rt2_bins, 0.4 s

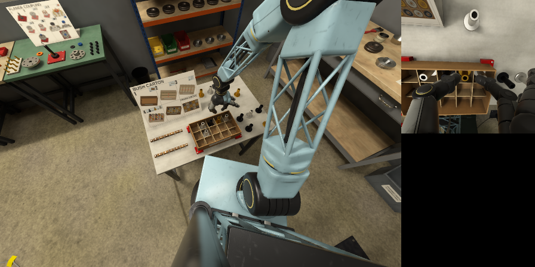R 549 211 130, 4 -5 -100, 56 -82 6, 31, tips 0 -28 175, 30 125 157, 0 26 178, -30 125 157. Base. Head 13 65. Camera -1 216 887, 42 9 -90, 22 -98 0

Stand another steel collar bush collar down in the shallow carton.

0 177 156 133 128 128 128 204 128 128 128 128 128 128 128 128 128 128 128 128 128 128 128 128 128
